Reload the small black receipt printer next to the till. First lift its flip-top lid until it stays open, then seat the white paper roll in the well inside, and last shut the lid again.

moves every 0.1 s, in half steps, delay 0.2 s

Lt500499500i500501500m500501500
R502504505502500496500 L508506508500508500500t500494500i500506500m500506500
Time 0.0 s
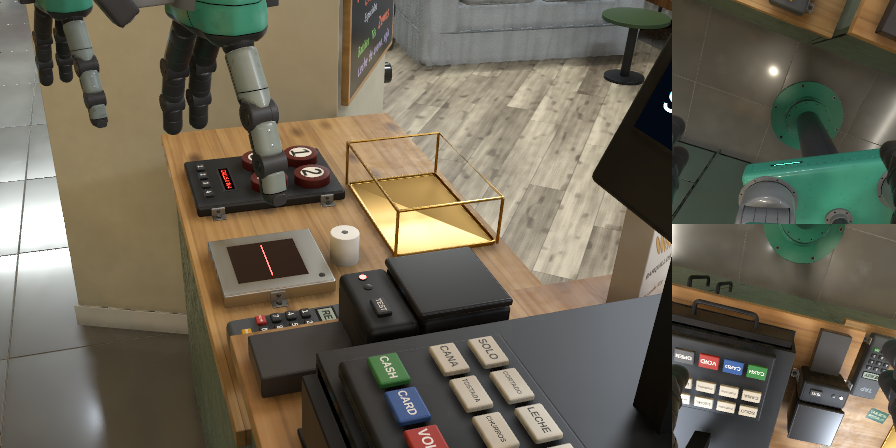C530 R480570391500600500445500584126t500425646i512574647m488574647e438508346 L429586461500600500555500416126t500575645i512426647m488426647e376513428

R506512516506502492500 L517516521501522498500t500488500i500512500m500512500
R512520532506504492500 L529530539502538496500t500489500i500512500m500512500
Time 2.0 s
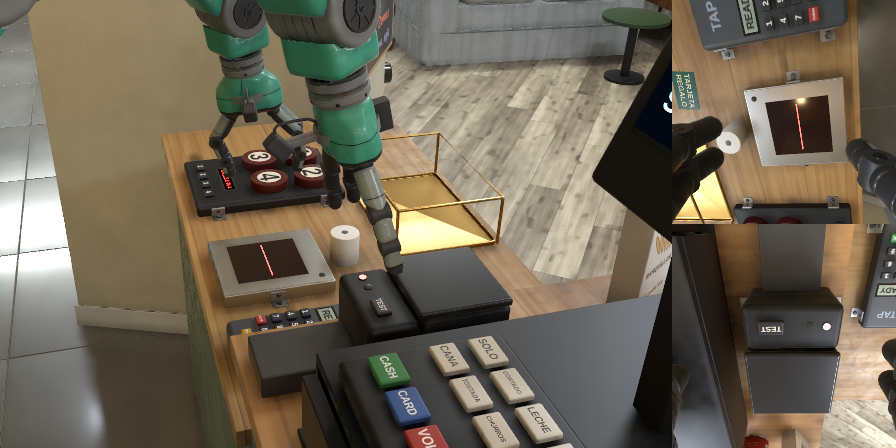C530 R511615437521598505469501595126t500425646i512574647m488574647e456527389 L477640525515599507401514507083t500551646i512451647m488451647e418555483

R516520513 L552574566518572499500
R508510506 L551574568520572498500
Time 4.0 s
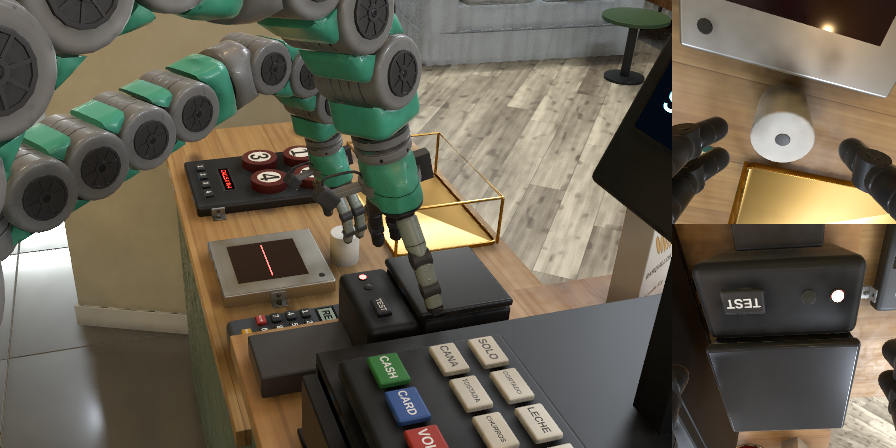C530 R523631442523597506472500596126t500425646i512574647m488574647e467536397 L505681555518598510453500588071t500545646i512456647m488456647e448609503

R504518502t500508500i500492500m500492500 L504522502t500489500i500510500m500510500e501518503
R502508501t500512500i500488500m500488500 L501508503t500489500i500512500m500512500e500504500
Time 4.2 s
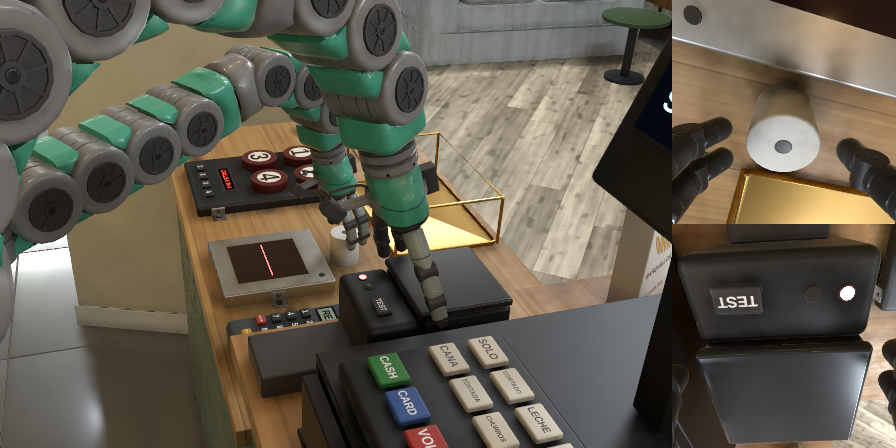C530 R524634443523597506472500596126t500426646i512573647m488573647e468538398 L506685556517598510453500588067t500543646i512459647m488459647e449614504

R500502500i500492500m500492500 Lt500488500i500512500m500512500e498496499
Rt500502501i500500501m500500501 L500500500t500497499i500503499m500503499
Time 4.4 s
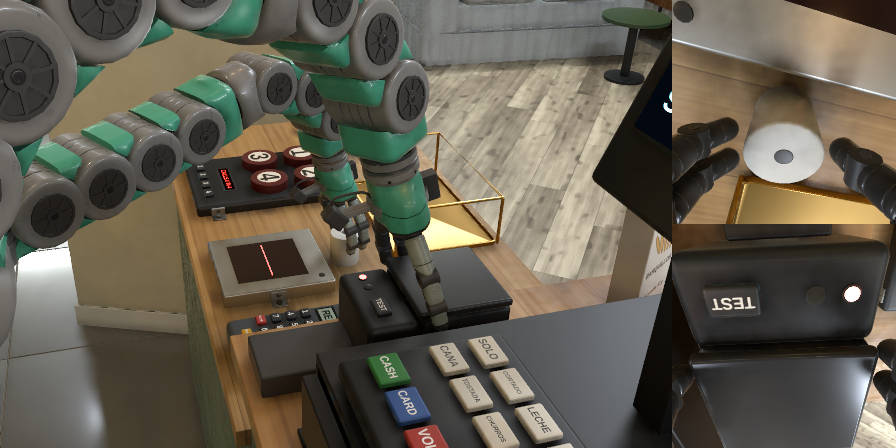C530 R524635443523597506472500596117t500432646i512566647m488566647e468539398 L506686556518598510453500588053t500536646i512466647m488466647e449614504

Rt500506503i500497502m500497502 Lt500494499i500504499m500504499
R500500500t500510504i500493503m500493503 Lt500490497i500507498m500507498
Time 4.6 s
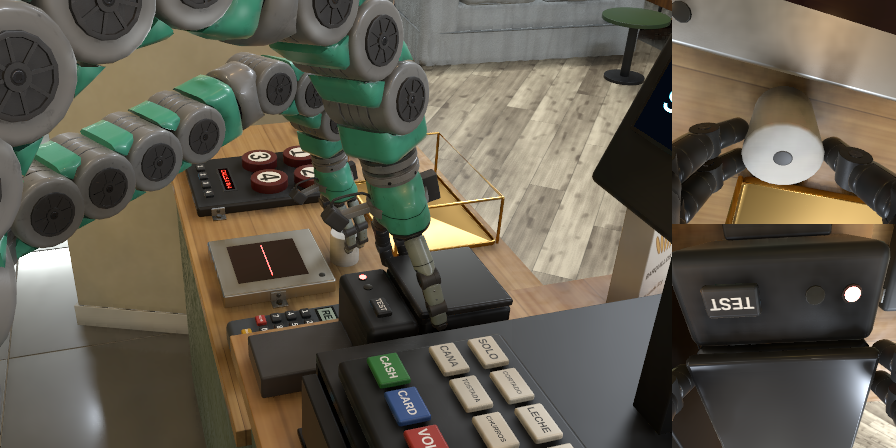C530 R524635443523597507472500596117t500432645i512567646m488567646e468539398 L506686556518598510453500588047t500533646i512469647m488469647e449614504

Ri500492502 Lt500488497i500508498m500508498
Rt500511502i500491502m500491502 L500494500t500488497i500510498m500509498
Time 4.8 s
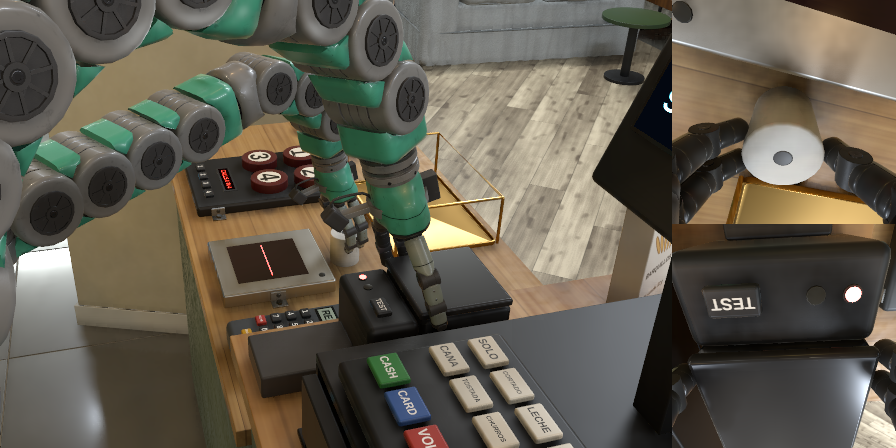C530 R524635443523597506472500596117t500433646i512567647m488566647e468538398 L506686556518598510453500588046t500532645i512469647m488469647e449614504

R500498500 L498478499
R500492500 L495458496
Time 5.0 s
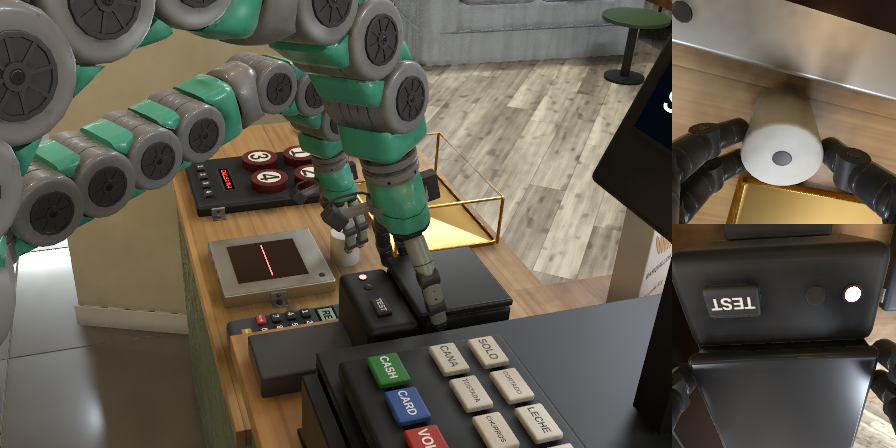C530 R524635443523597506472500596116t500433647i512566647m488566648e468538398 L506686556518598510453500588045t500531645i512469646m488470646e449614504

R502480501 L494436489
R504470502 L493424475500504500500
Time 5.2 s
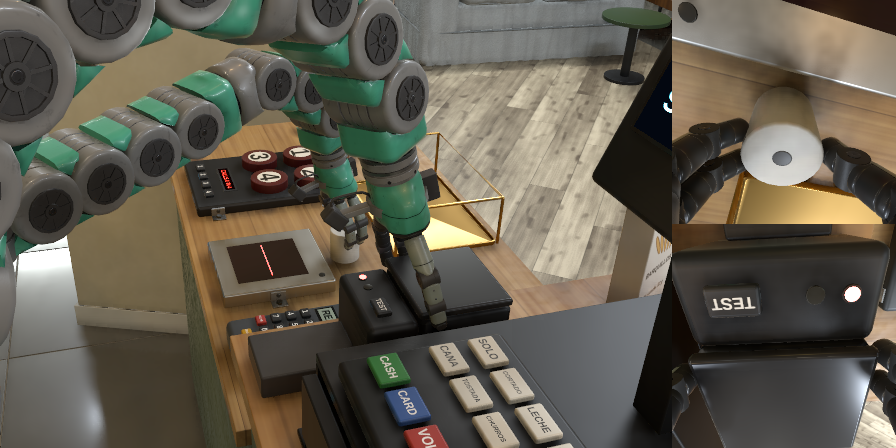C530 R524634443523597506472500596116t500433646i512566647m488566648e468538398 L506682556518598510453500588045t500531645i512469646m488470646e449610504

R506460502 L497420457499516502500
R510452502 L501420442500526504500
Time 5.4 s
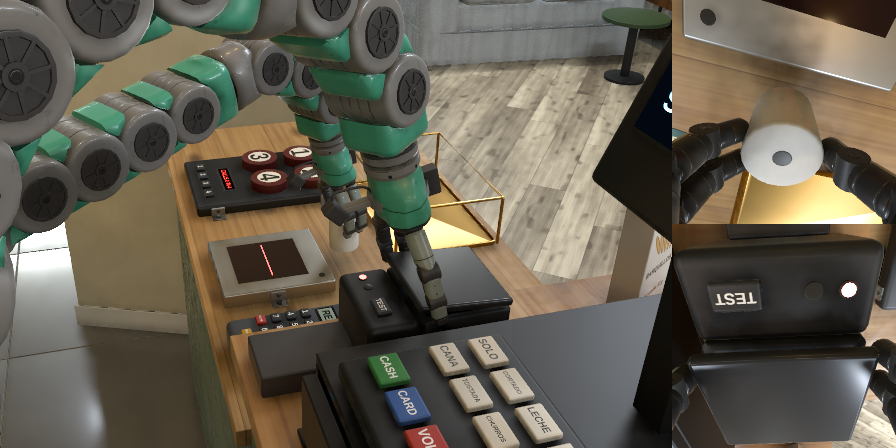C530 R525631443523597506472500596116t500433646i512566647m488566648e468537397 L505674553518598510454500589045t500531645i512469646m488470646e447602502

R517448505 L505430428499530506500
R524446506 L508434421498532506500
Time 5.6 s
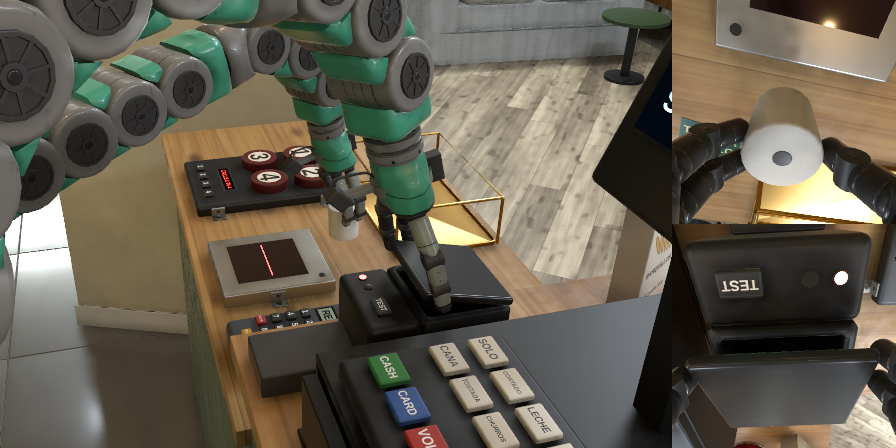C530 R526626443523597507471500596116t500433646i512566647m488566648e468535396 L505666547518598509462499592045t500531645i512469646m488470646e446592498

R532446507501502498500 L509438419498532506500
R539452510 L510438422498532506500
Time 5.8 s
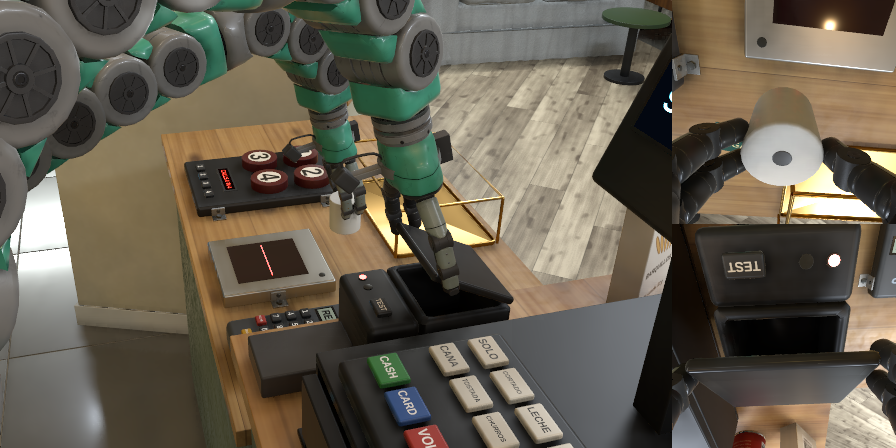C530 R528621444523597507471500596115t500433646i512566647m488564648e470534396 L506659539518598507472498596045t500531645i512469646m488470646e446584494

R545456513t500511502i500490502m500498500 L512440418498532506500
R550464515498500499500t500510502m500498500 L509440419498532504500
